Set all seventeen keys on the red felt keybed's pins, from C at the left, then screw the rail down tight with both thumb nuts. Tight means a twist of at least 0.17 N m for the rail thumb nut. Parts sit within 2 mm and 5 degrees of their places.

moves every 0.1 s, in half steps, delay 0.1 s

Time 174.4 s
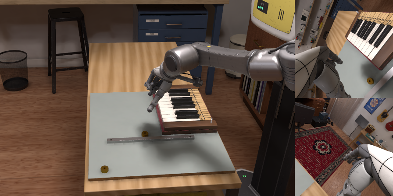C530 R477553613501600498408500460104t509490633i525612635m507613635r489613631e520552691 L512664524461592495506497400073t509511633i517389635m507453580r489457571e597591453

L541498498508490470500e500498500
L533496500505494478500e498498501
L522496501504496485500
L512498501
hold
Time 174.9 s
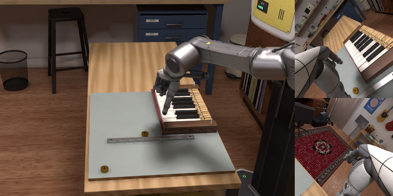C530 R477553613501600498408500460104t509490633i525612635m507613635r489613631e520552691 L521664524481598499513501401073t509511633i517389635m507453580r489457571e599591452

hold
L498508496t501496501i500501501
L492520493t501493501i499505501
L486530489t502490501i500508501
L482534486t502490500i500510500
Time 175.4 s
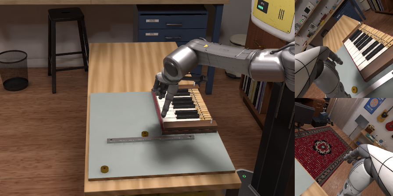C530 R477553613501600498408500460104t509490633i525612635m507613635r489613631e520551691 L520667523482598499513501401066t509505634i516393636m507453580r489457571e598592453

L482536486t502490500i500510500
L482536486t502490497i500510497
L482534484t502490494i500510494
L482532484t503490491i500510491
L484534485t503490491i500509491
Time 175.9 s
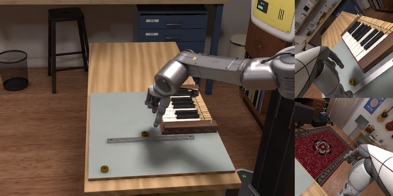C530 R477553613501600498408500460104t509490633i525612635m507613635r489613631e520551691 L514677519482598499513501401040t513488630i517411631m507453580r489457571e595598456

L488536488t502490494i500509494
L492532493t502491497i501510497
L498524496i501510499
L502514499i501506500
Lt501497500i501505500
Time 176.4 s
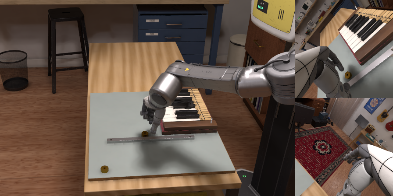C530 R477553613501600498408500460104t509490633i525612635m507613635r489613631e520551691 L511686517482598499513501401020t515475622i517426624m507453580r489457571e594603460

L504498500t500497500
Lt501497500
Lt501495500
Lt500498499i500503499
L502508499t500498500i499501500
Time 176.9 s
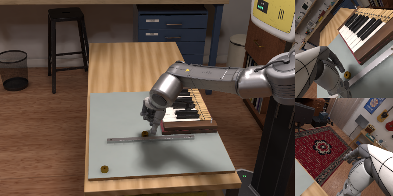C530 R477553613501600498408500460104t509490633i525612635m507613635r489613631e520551691 L511686517482598498513501401013t516470622i518430624m507453580r489457571e594604460

L503528501500498500500t500499500
L504542503i500499500e488520517
L501546502e487522519
L500540500500500500500e491526519
L503530501
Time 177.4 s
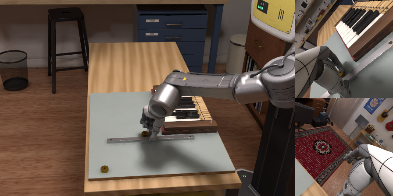C530 R477553613501600498408500460104t509490633i525612635m507613635r489613631e520552691 L511695517482598498514501401011t516469622i518430623m507453580r489457571e592608462

L504516500t500497500i500503500
Lt501495500i500504500
hold
Lt501495500i501504500
Lt500501500i501505500
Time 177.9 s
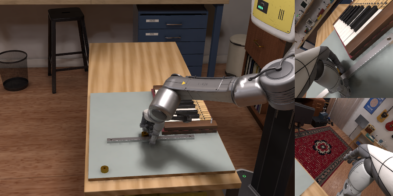C530 R477553614501600498408500460104t509490633i525612635m507613635r489613631e520552691 L511699518482598499514501401007t517465622i518431623m507453580r489457571e592610464

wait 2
Li500505500
hold
Li500505500
Lt500499500i500502500
Lt501496499i501504498m500500499r500500498
Lt500494498i501506497m500500496r500500497
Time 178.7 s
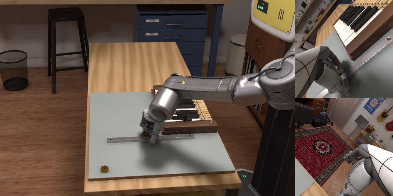C530 R477553614501600498408500460104t509490633i525612635m507613635r489613631e520552691 L511698518482598499514501401006t517466622i518434624m507453580r489457571e592610464

Lt500494498r500500497
Lt500495499m500500497r500500497
Lt500496499m500500497r500500497
Lt500496499m500500497r500500497
L503500496t500496499m500500497r500500497
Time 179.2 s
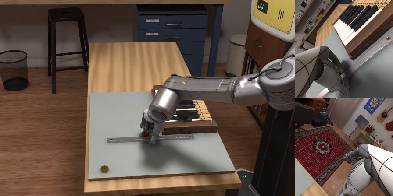C530 R477553613501600498408500460104t509490633i525612635m507613635r489613631e520552691 L511699518482598499514501401003t517463622i519435623m507453575r489456566e592610464

Lt500496499m500500497r500499497
hold
L503498496t500496499m500500497r500499497
L503492496
L504476498t500496499m500499497r500499498
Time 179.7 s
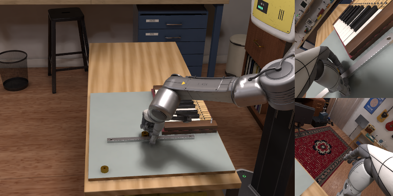C530 R477553613501600498408500460104t509490633i525612635m507613635r489613631e520552691 L511699517482598498514501401003t517464622i519435623m507453570r489455562e592610464

L504454500t500497499i501505499r500498499
L504432500t500498499i501503499m500499500r500499500
L504414500m500500503r500500502
L511416508500508500500i500503499r500501503e497456484
L526440523500522500500t500497499e492466493
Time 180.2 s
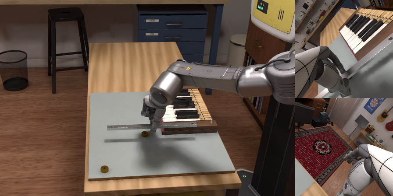C530 R477553613501600498408500460104t509490633i525612635m507613635r489613631e520552691 L511683517482598498513501401005t517464622i519436623m507452570r489454562e594603459

L540466539502536499500t500496499i500504499r500500501e488486503
L551486549502544499500t500495499i501505498m500500499r500500499e483498510
L555496556500548500500t500495499m500500498r500499498
L555498556499550498500
L556500558501550497500t500494498i501506497m500500498r500499498
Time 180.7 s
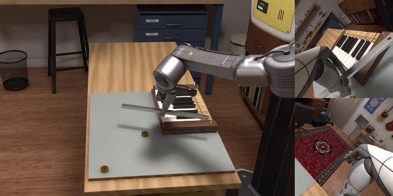C530 R477553613501600498408500460104t509490633i525612635m507613635r489613631e520552691 L522676529482598505477501403004t517464622i519436624m507452570r489454562e592598459

L556500558501550497500t500494498
L557500557499548498500t500494498
L557500557500548500500
L555498556500550500500e463504535
L554498554499550498500e459500539
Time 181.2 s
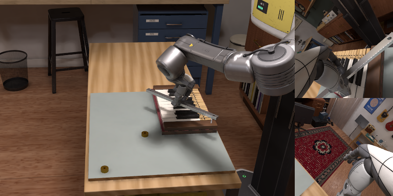C530 R477553613501600498408500460104t509490633i525612635m507613635r489613631e520552691 L536677545486598512436500423004t517464622i519436623m507452568r489453561e585601465

L555498556501548497500e459504544
L553498557502548499500
L552498555500548500500
L555498556500548500500
L553502553500546500500
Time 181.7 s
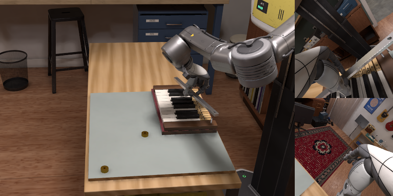C530 R477553613501600498408500460104t509490633i525612635m507613635r489613631e520552691 L550677561493598517408501460004t517464622i519436623m507452568r489453561e575602476

L547508549499542498500
L534516535499530498500
L518524516500514500500
L507524501
hold
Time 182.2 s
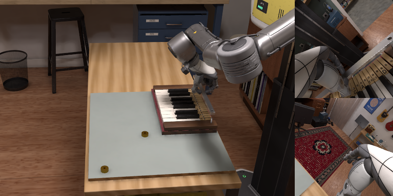C530 R477553614501600498408500460104t509490633i525612635m507613635r489613631e519552691 L558681571499598518401501486004t517464622i519436623m507452568r489453561e569605487

hold
hold
L503498501
hold
hold
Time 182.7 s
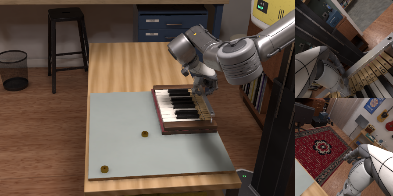C530 R477553613501600498408500460104t509490633i525612635m507613635r489613631e519552691 L558682571498598518401501486004t517464622i519436623m507452568r489453561e569607488

L502502499
L501506497500498500500
L504506498
L504504498
L504506498
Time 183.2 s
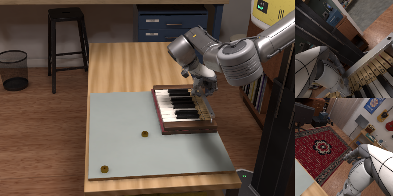C530 R477553613501600498408500460104t509490633i525612635m507613635r489613631e519552691 L558684571498598518401501485004t517464622i519436623m507452568r489453561e569607488

L502506499e497498504
L502506499
L504506498
L504506498
L502504499
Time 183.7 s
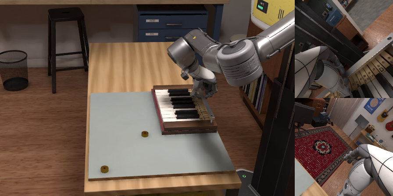C530 R477553613501600498408500460104t509490633i525612635m507613635r489613631e519552691 L558686571499598518401501485004t517464622i519436623m507452568r489453561e569608488

L502502499
hold
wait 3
L504496498
hold
hold
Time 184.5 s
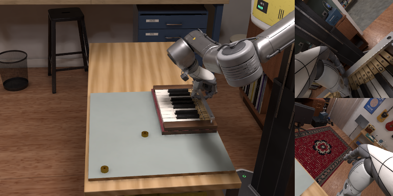C530 R477553613501600498408500460104t509490633i525612635m507613635r489613631e519552691 L558686571498598518401501485004t517464622i519436623m507452568r489453561e569608488

L502500499
hold
L504502498
L504502498
hold
